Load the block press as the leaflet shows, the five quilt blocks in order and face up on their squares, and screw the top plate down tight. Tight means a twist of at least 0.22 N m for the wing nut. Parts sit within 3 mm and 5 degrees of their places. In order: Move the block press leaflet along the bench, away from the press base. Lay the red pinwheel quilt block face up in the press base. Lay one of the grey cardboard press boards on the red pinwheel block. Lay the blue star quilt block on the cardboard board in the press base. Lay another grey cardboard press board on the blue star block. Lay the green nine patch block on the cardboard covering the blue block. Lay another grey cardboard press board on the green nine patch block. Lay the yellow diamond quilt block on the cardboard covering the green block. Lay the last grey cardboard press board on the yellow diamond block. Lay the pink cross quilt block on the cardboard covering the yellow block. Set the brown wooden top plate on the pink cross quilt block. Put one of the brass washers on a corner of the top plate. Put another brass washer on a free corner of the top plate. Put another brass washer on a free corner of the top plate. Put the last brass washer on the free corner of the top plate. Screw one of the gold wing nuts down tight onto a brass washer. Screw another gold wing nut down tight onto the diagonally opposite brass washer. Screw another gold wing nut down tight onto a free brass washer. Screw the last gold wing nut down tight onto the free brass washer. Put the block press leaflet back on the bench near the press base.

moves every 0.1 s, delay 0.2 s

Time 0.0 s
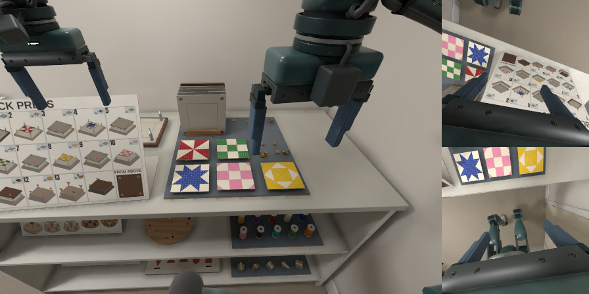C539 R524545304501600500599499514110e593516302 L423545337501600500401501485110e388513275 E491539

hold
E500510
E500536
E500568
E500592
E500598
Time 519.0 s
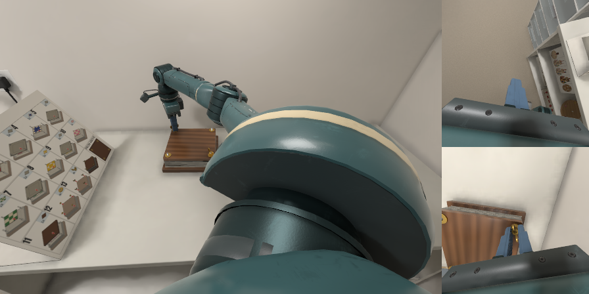C539 R449612411500600501462499592013e500556355 L379582214467593516543500590000e405536130 E436540

hold
hold
R502504500
hold
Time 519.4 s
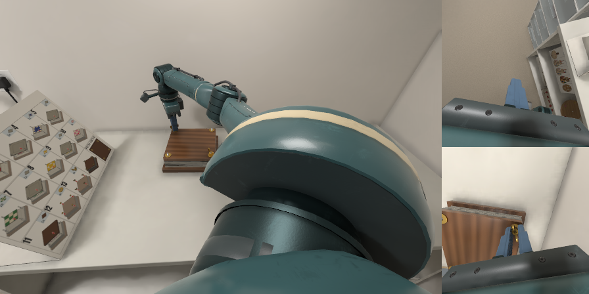C539 R449612412500600501462499592013e500556355 L379582214467593516543500590000e405536130 E436540

R503503500
R502503499
hold
R502504498
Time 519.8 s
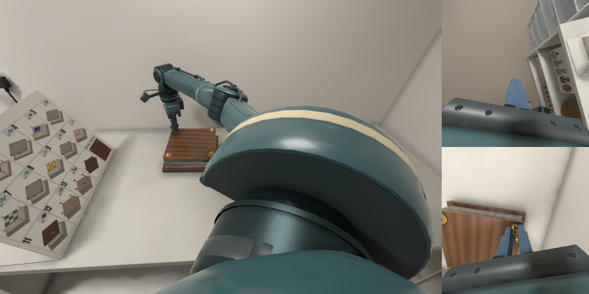C539 R449612411500600501462499592013e500556355 L379582214467593516543500590000e405536130 E436540

hold
R500504498
hold
R500503498
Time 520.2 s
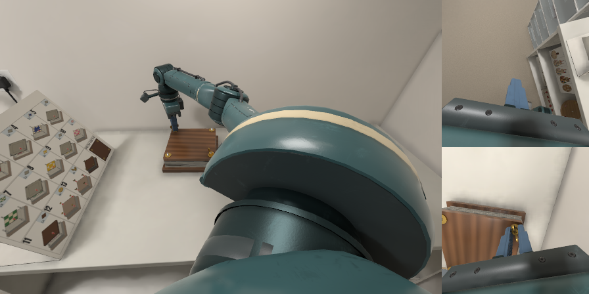C539 R449612411500600502462498592013e501556355 L379582214467593516543500590000e405536130 E436540

R499503499
R499504499
R498504500
R498503500
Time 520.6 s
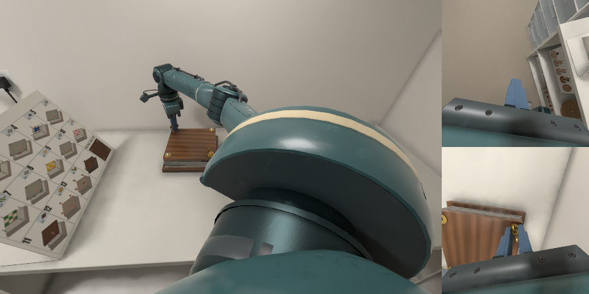C539 R449612411500600501462499592013e500556355 L378582214466593516543500590000e405536130 E436540

R499503501
R499503502
hold
R499503503
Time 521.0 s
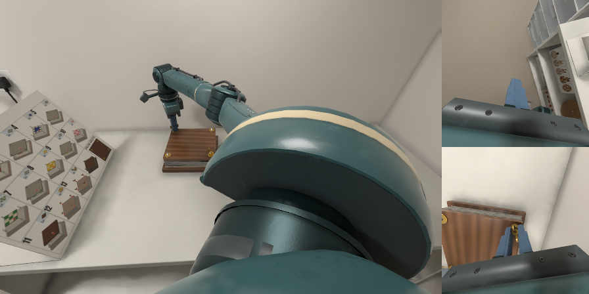C539 R449612412501600501462500592013e499556355 L378582214466593516543500590000e405536131 E436540

R500503503
R501503503
R502503502
R502503501
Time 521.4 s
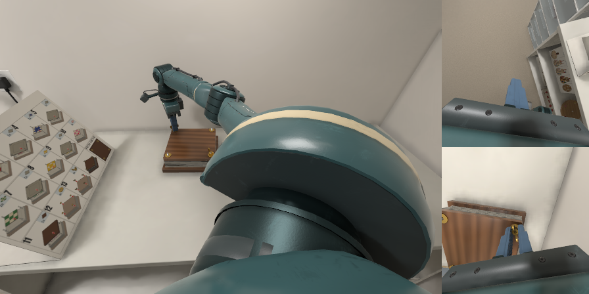C539 R449612412501600500462500592013e498556355 L378582214466593516543500590000e405536131 E436540

R502503500
R502504499
hold
R501503499
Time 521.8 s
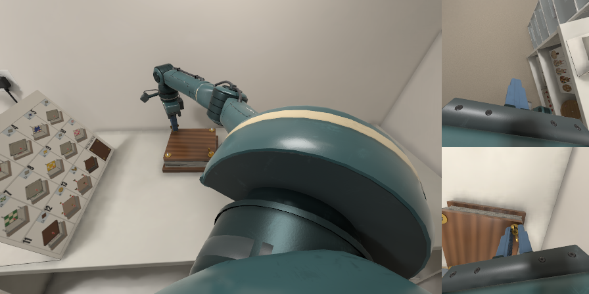C539 R449612411500600501462499592013e500556355 L379582214467593516543500590000e405536130 E436540

hold
R501504499
R502504498
hold
R502503497499501499500
R502504496
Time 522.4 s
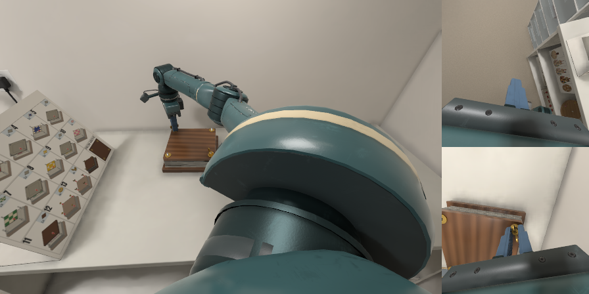C539 R449612411500600502462498592013e501556355 L379582214467593516543500590000e405536130 E436540

R500500500500500500500
hold
hold
hold
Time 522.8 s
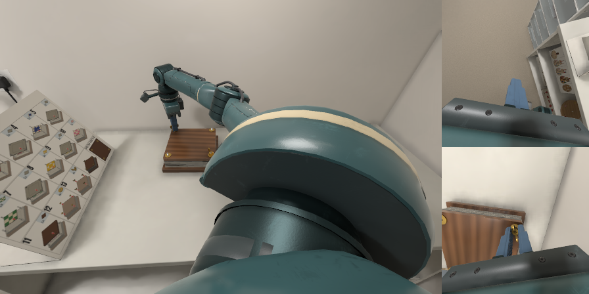C539 R449612411500600502462498593013e501556355 L379582214467593516543500590000e405536130 E436540

hold
R500500500500501500500
R500501500500514500500
R500501500500530500500
R500502500500540500500
R500502500500542500500
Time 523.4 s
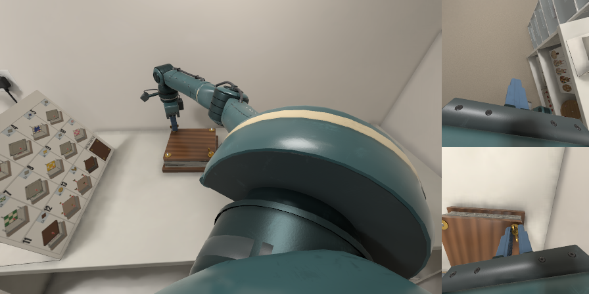C539 R449612412500600502476498597013e501556355 L378582214466593516543500590000e405536130 E436540

R500502500500542500500
R500502500500542500500
R500502500500543500500
R500502500500542500500
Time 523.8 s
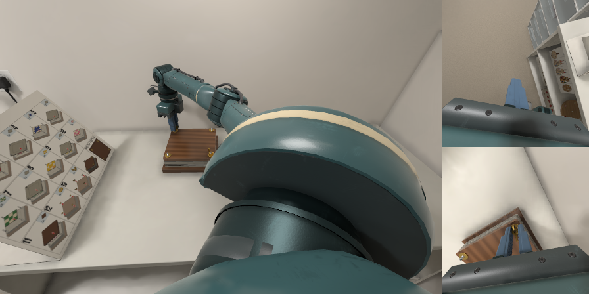C539 R450612412501600502537498593013e500557354 L378582214466593516543500590000e405536130 E436540

R500502500500542500500
R501502500500542500500
R501502500500543500500
R501502500500542500500
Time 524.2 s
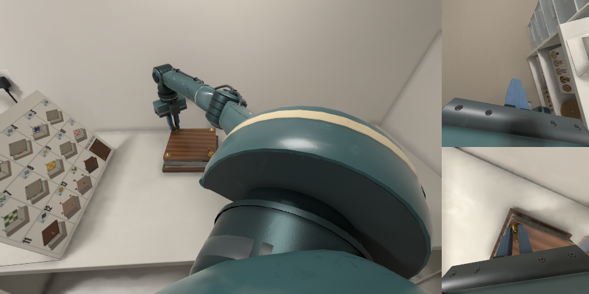C539 R450612412502600501584498554013e500558354 L379582214467593516543500590000e405536130 E436540

R501502500500542500500
R501502500500543500500
R501502500500543500500
R501503500500542500500
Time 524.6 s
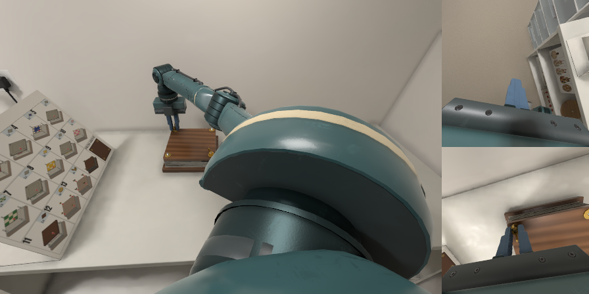C539 R451612411502600500600498494013e499559354 L379582214467593516543500590000e405536130 E436540

R501502500500542500500
R501502500499542500500
R501502500499542500500
R501503500500542499500
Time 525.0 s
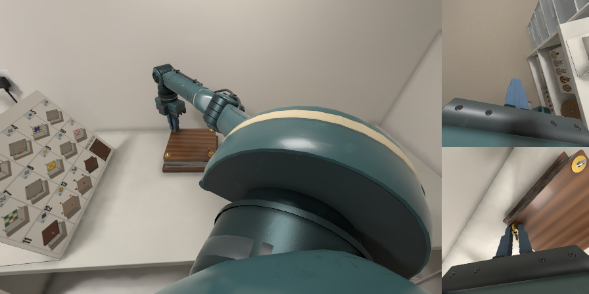C539 R451612410501600499577499436013e498560353 L379582214467593516543500590000e405536130 E436540

R501503500500529499500
hold
hold
R501501500
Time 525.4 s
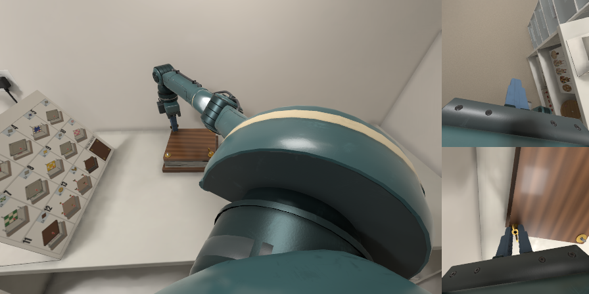C539 R451612410500600499538499408013e497561353 L379582214467593516543500590000e405536130 E436540

R501499500500500500528
hold
hold
hold
R500500500
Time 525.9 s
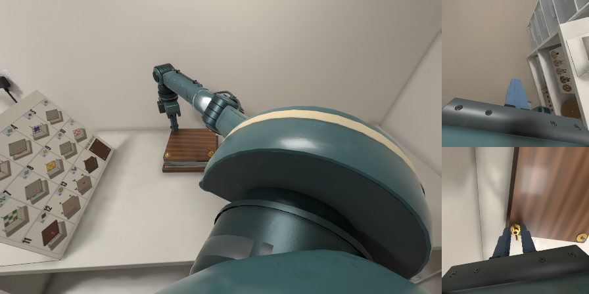C539 R451612410500600499538499407026e498561353 L379582214467593516543500590000e405536130 E436540

hold
R500500500500496500500
R500500500500478500500
R500500500500459500500
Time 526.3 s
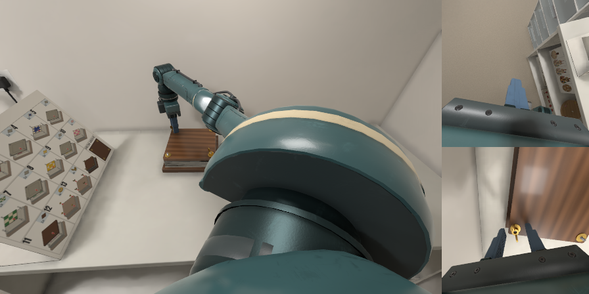C539 R451612410500600499538499407041e498561353 L379582214467593516543500590000e405536130 E436540

R500499500500449500500
R500499500500447500500
R500499500500447500500
R500499500500448500500
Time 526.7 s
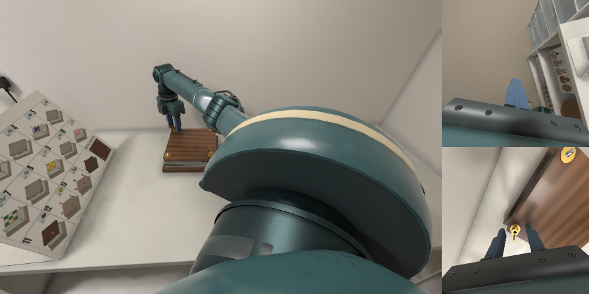C539 R451612410501600499578499438041e498560353 L379582214467593516543500590000e405536130 E436540

R499499500500448500500
R499499501500447500500
R500499501500447500500e502494502
R500500500500447500500
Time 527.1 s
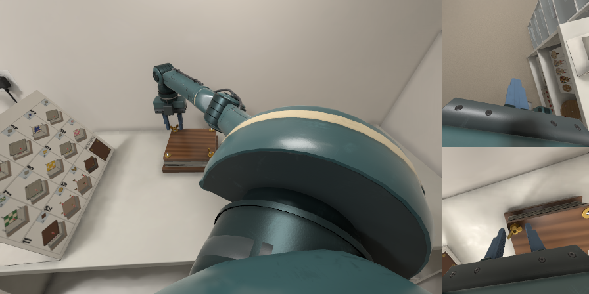C539 R451611411501600500599499511041e499560353 L378582214467593516543500590000e405536130 E436540

R500501500500447500500
R500501500500447500500
R500500500500447500500
R500499500500448500500
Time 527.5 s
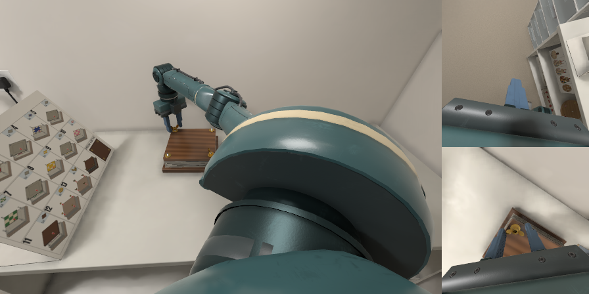C539 R450611412501600501562499578041e499558354 L378582214466593516543500590000e405536130 E436540

R500500500500447500500
R500500500500451500500
R500500500501469500500
hold
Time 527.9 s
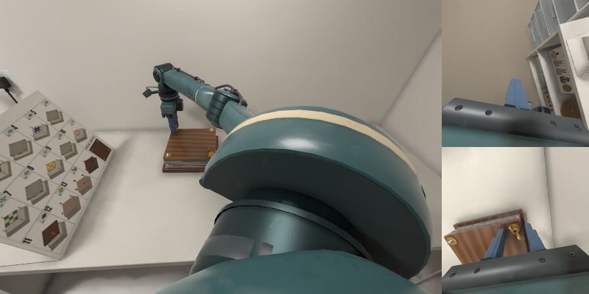C539 R449611412500600501489499599041e500558354 L379582214467593516543500590000e405536130 E436540

R500501500500498500500
hold
R500500500
hold
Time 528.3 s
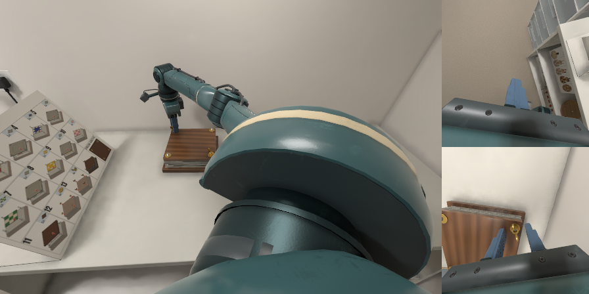C539 R449611411499600502462498592041e500558354 L378582214467593516543500590000e405536130 E436540

hold
hold
R500500500500500500493
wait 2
R500500500500500500493
hold
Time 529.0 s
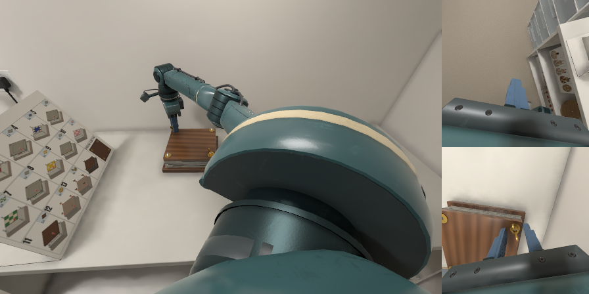C539 R449611411499600502462498592034e500558354 L378582214467593516543500590000e405536130 E436540

R500500500500500500493
hold
R500500500500500500493
hold
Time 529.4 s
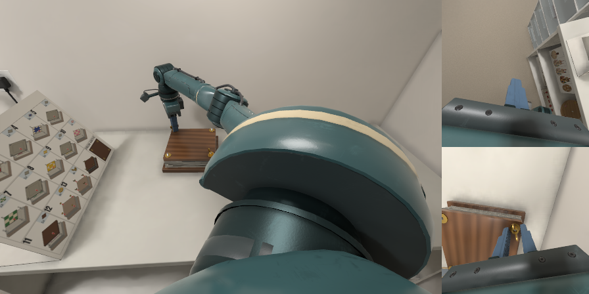C539 R449611411499600502462498592020e500558354 L379582214467593516543500590000e405536130 E436540

R500500500500500500496
hold
R500500500500500500496
R500500500500512500500
R500500500500533500500
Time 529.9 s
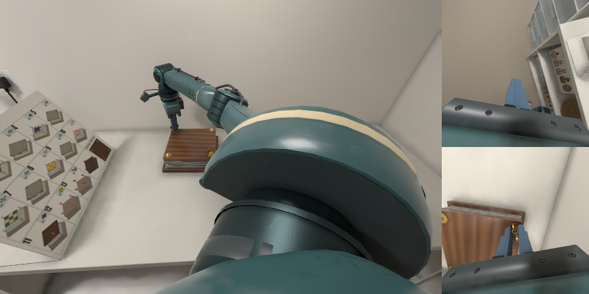C539 R449611411499600502462498592013e500558354 L379582214467593516543500590000e405536130 E436540

R499500500500548500500
R499500500500552500500e499499500
R499500500500553500500
R499500500500552500500
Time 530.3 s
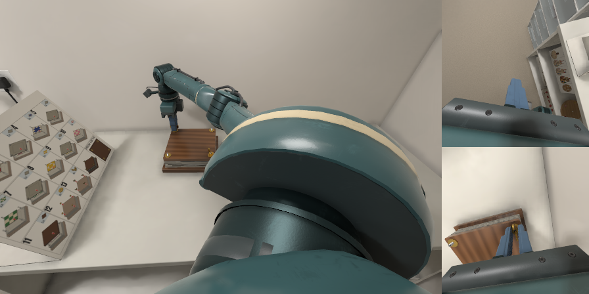C539 R449611412500600502512498599013e500558354 L378582214466593516543500590000e405536130 E436540

R499500500500553500500
R499500501500553500500
R500499501500553500500
R500499500500553500500
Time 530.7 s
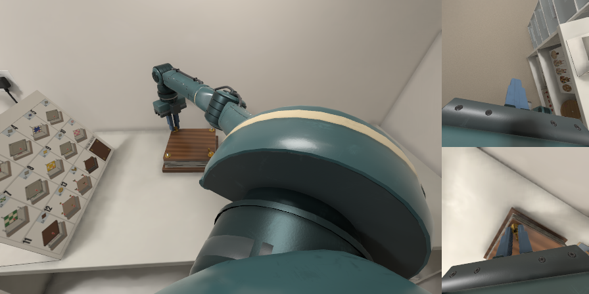C539 R450611412502600501579498562013e499558354 L378582214467593516543500590000e405536130 E436540

R500500499501553500500
R500500499500553500500
R500500499500553500500e500500500
R500500499500553500500
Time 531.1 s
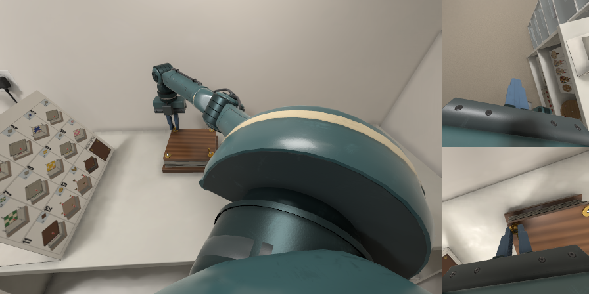C539 R451611411502600500599498488013e498560353 L378582214466593516543500590000e405536130 E436540

R500500499500552500500
R500500499500552501500
R500500499500542500500
R500500500499521500500
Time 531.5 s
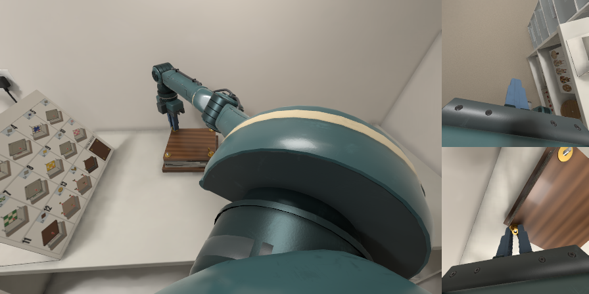C539 R451611410501600499562498422013e497560353 L379582214467593516543500590000e405536130 E436540

R500500500500505500528
R500500500500500500500
hold
hold
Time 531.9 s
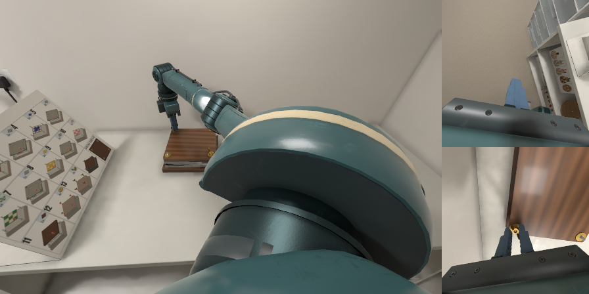C539 R451611410501600499538499407021e497560353 L378582214467593516543500590000e405536130 E436540

hold
hold
R500500500500488500500
R500500500500468500500
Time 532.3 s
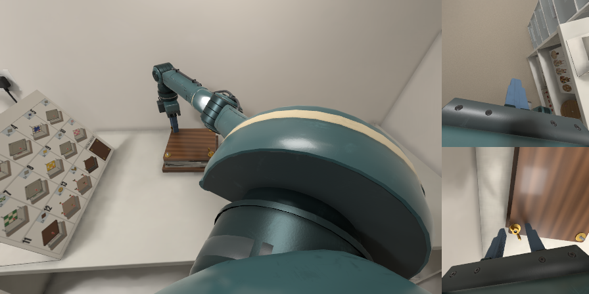C539 R451611410501600498538498408041e497560353 L379582214467593516543500590000e405536130 E436540

R500500500500453500500
R500500500500448500500
R500500500500447500500
R500500500500447500500
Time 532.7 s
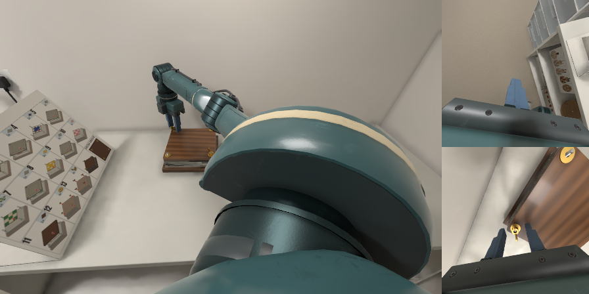C539 R451611410501600499578498438041e497560353 L379582214467593516543500590000e405536130 E436540

R501500500500447500500e505496502
R501500500500448500500
R500500500500448500500
R500500500500447500500
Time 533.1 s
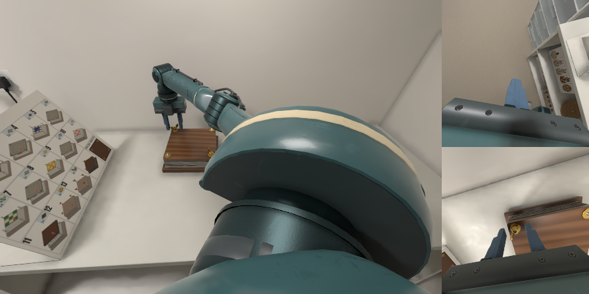C539 R451612411502600500599498511041e499560353 L378582214466593516543500590000e405536130 E436540

R500500500500447500500
R500500500500447500500
R500500500500447500500
R500500500500447500500
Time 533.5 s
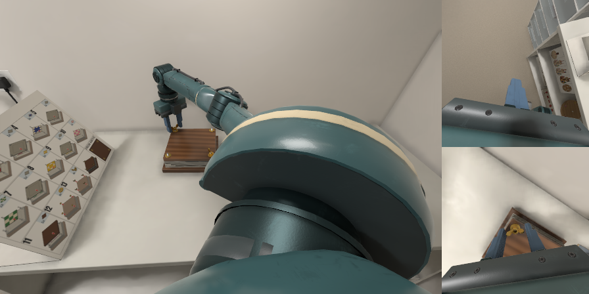C539 R450612412501600502562498578041e500559354 L379582214467593516543500590000e405536130 E436540

R500500500500447499500
R500500500500448499500
R500500500500459500500
R500500500500480500500
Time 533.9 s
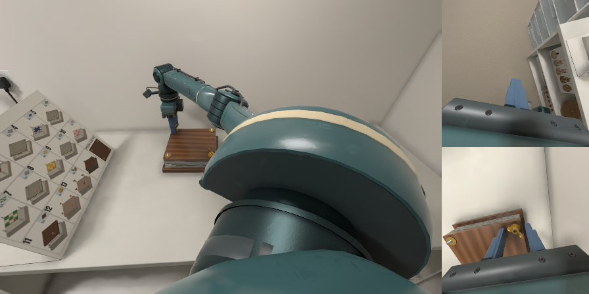C539 R449612412500600502489498599041e500558354 L378582214467593516543500590000e405536130 E436540

R500500500500495500500
hold
hold
R500500500500500500493
